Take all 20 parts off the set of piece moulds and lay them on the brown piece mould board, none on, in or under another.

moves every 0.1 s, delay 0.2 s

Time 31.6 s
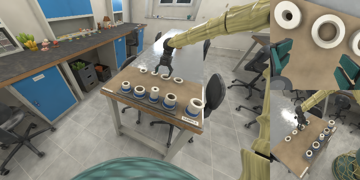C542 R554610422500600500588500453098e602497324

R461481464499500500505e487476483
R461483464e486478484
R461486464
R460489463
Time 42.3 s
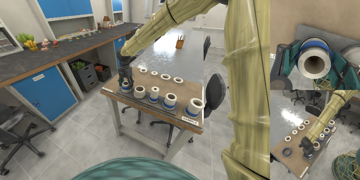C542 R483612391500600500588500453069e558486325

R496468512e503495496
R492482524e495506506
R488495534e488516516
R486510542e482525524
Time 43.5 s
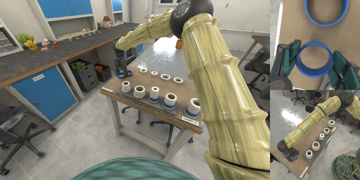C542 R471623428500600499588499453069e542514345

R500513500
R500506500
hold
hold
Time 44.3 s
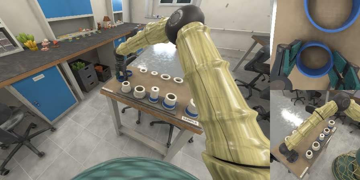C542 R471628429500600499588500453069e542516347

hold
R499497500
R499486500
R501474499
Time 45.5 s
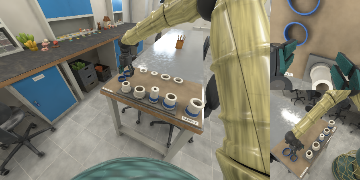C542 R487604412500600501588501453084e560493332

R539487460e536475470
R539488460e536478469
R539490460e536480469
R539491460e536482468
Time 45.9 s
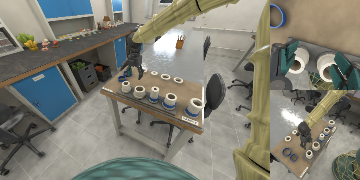C542 R506598393499600501589501453079e576481318

R539492460e535485467
R539494460e535487466
R536496462e532490468
R532498467e528493471
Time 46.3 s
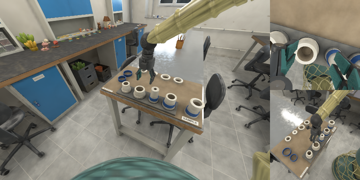C542 R521595377499600501589501454079e592474303

R524501476e520496480
R516504484e512499488
R507504492
hold
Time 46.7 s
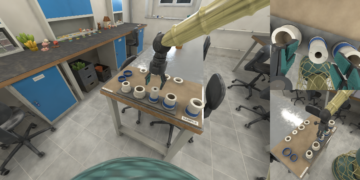C542 R531595366499600501589501454079e602472293

hold
hold
R500511501
R500523501
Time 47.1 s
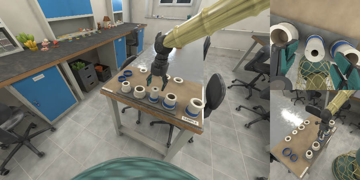C542 R532596366500600500589500454079e602471292

R500535501e492508520
R500539500e491510523
R500534500e490509520
R500525500e491507514
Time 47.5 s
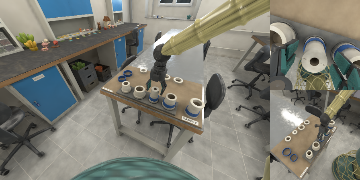C542 R532609366500600500589500454079e598475300

R499517499e494505510
R499511499
R500506499
hold
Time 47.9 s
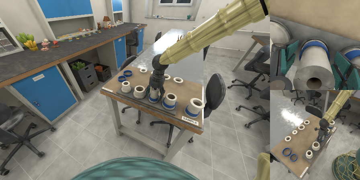C542 R532618366500600500589500454079e596477305

hold
R500499500500500500471
hold
hold
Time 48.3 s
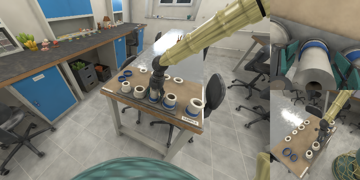C542 R532618366500600500589500454079e596477305

hold
hold
hold
R500491500
R500480500
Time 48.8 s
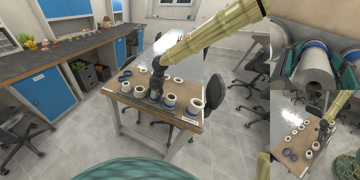C542 R532618366500600500589500454061e596477305

R499468499e510492482
R499459499e513491478
R500455500e512491477
R501458501e511492479
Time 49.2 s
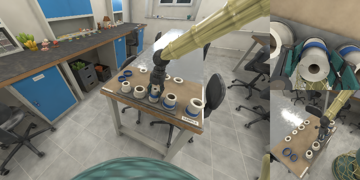C542 R532605366500600500589500454061e600474298

R504468502e510496484
R512479505e512500489
R525491509e518505493
R537502513e523509496
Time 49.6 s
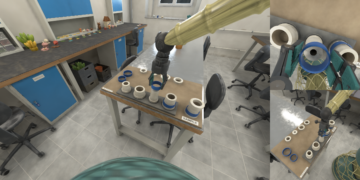C542 R536590367500600500589500454061e605471290

R544510516e526513499
R547515517e526515501
R547518516e524516502
R547519516e523517502
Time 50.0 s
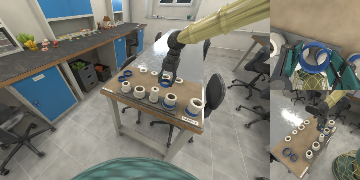C542 R553594373499600500589501454061e616477289

R547520516e522517503
R546522516e521518504
R546523516e520519505
R545524516e519519505
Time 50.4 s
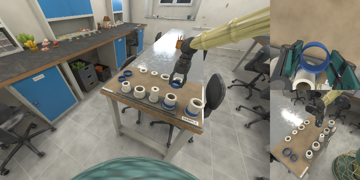C542 R576604381499600500589501454061e627485290

R545524516e518520506
R544525516e517520506
R542525515e516520507
R539523514e514519507
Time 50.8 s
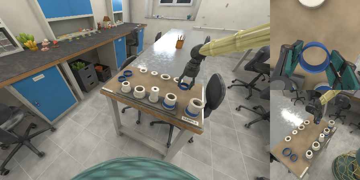C542 R593614388499600499589501453061e636495293

R530519511e510516506
R521515507e506512505
R511512504e503507505
R503508502e500504504
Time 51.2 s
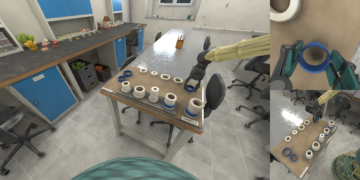C542 R607623392499600499588500453061e641502295

R500505500e499502503
Re500501501
hold
hold
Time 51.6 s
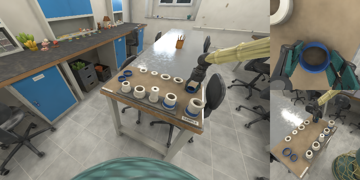C542 R608625393500600500588500453061e641503296

R499500500500500500514
hold
hold
hold
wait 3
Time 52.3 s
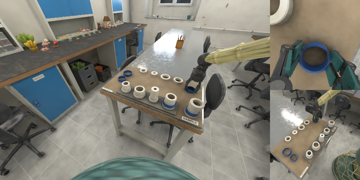C542 R608626393500600500588500453074e641503296

hold
R500497500
R499487499
R495475497
R486467490e497484485
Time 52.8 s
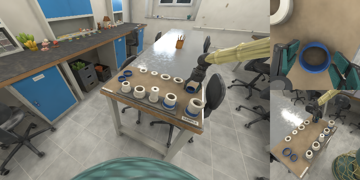C542 R608625393500600500588500453075e641502295

R476465483e495481482
R467469476e491479481
R462475473e489479483
R460480471e488480485
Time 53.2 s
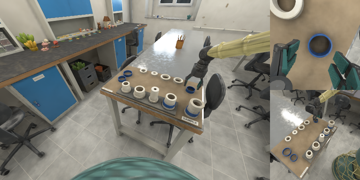C542 R601611388500600501588500453075e639494287

R458484470499500500520e487480487
R457487469e486482490
R456490469e485482491
R456493469e483483492
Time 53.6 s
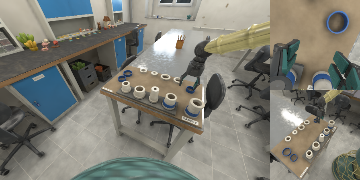C542 R581602373500600500588500453095e633485281

R457496469e482484494
R460498471e483486497
R465501475e484488499
R475504482e488493501
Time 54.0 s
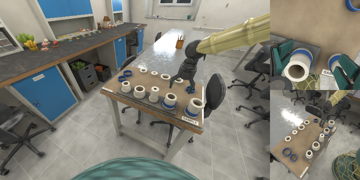C542 R563600360501600500588499453095e625477279

R484505488e493497503
R492504495
hold
hold
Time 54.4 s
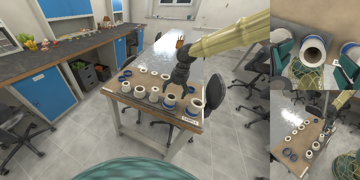C542 R556601354501600500589500453095e620474279

hold
R499509499
R499520500
R500529501e494505518
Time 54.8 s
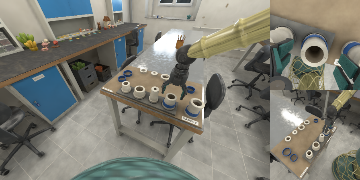C542 R555603354500600500589500453095e620475280

R500532500e494507521
R500527500e493505518
R500520500e494504514
R499514499e496503510
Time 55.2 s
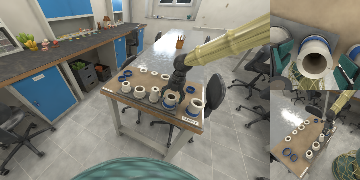C542 R555615354500600499589500454095e617477289

R500509499
R500505500
hold
hold
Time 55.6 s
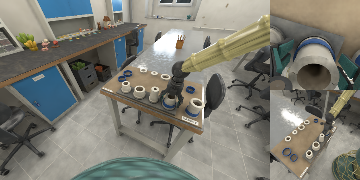C542 R556620354500600499589500453095e615478292

R500499500500500500471
hold
hold
hold
